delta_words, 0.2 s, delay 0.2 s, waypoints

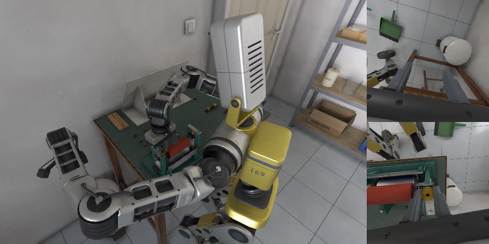R -71 620 549, 0 100 0, -65 0 -76, 22. L -361 664 446, -1 100 0, -68 -1 74, 60. Base. Camera 805, 1 65 76, 100 -2 0

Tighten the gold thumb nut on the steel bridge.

R down 2 near 1 cw 53 close 6 L down 1 tipright 1 B500500500
